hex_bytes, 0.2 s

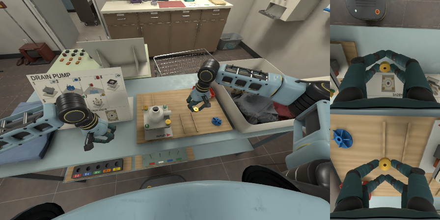R 162 472 357, 0 100 0, -98 0 -18, 20, tips 19 -18 131, 19 18 131, -19 6 127, -19 -6 127. L -261 473 186, 0 100 0, -98 0 -18, 0, tips 19 7 128, 19 -5 127, -19 -18 131, -19 18 131. Base. Head -9 54. Camera 582, 0 82 58, 100 0 0

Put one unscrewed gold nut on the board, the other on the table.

8796BF952801800816F3380080080080080080080080080080080080081698B9727FC7F8842FFF800800800800800800800800800800800800800800800800800
